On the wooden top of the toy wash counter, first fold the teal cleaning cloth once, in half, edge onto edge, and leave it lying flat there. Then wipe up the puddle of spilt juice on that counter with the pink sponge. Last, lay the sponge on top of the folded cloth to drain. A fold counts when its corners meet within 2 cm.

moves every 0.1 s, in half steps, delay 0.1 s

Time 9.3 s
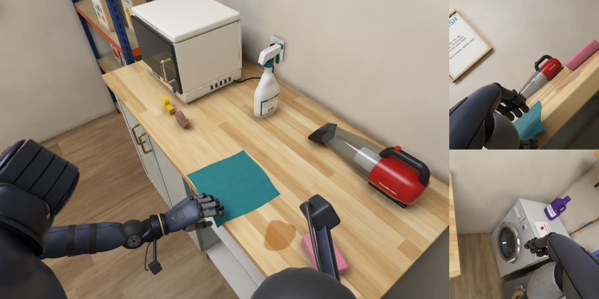C546 R532599261500600500599500485096t515488623i521606624m504606625r487607622l472604602e479553189 L480683358566567535435574482040t515481625i521425625m504426625r488425622l473423609e360639320

L522520511
L516510509
L508504506
hold
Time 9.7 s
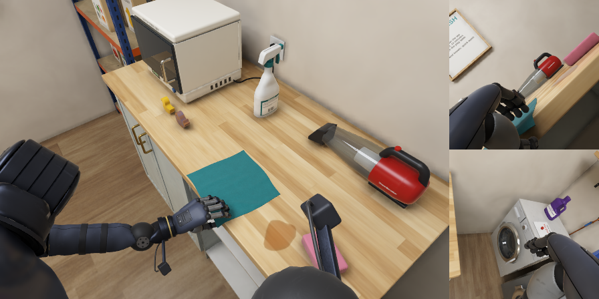C546 R533599262500600500599500485096t515488623i521606624m504606625r487607622l472604602e479553189 L484687360566566536436574482040t515481625i521425625m504426625r488425622l473423609e364642325

hold
hold
L498496499t500495500i500505500m500504500r500505500l500504500
L496492499e494494505
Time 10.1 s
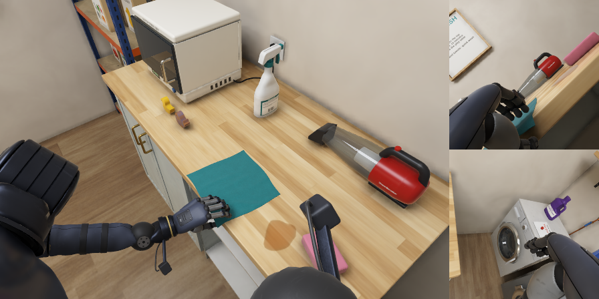C546 R533599261500600500599500485096t515488623i521606624m504606625r487607622l472604602e479553189 L484687360566566536436574482040t515481625i521425625m504426625r488425622l473423609e365643325

L496492499t500495500i500505500m500504500r500505500l500504500e493492510
L496494499t500495500i500505500m500504500r500505500l500505500e494492508
L496496499t500495500i500505500m500504500r500505500e495494504
L496496499t500495500i500505500m500504500r500505500l500505500e494494501
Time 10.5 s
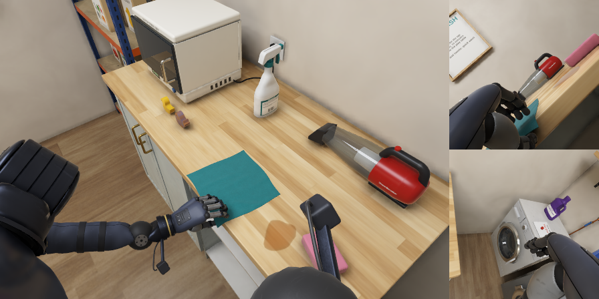C546 R533599261500600500599500485096t515488623i521606624m504606625r487607622l472604602e479553189 L483685360566566536435574482028t515475625i521432626m504431625r488432622l472429609e363641326

L496496499t500495500i500506500m500504500r500505500l500505500e494496501
L494496498t500495500i500506500m500504500r500505500l500505500
L494496498t500495500i500506500m500504500r500505500l500505500
Lt500495500i500506500m500504500r500505500l500506500
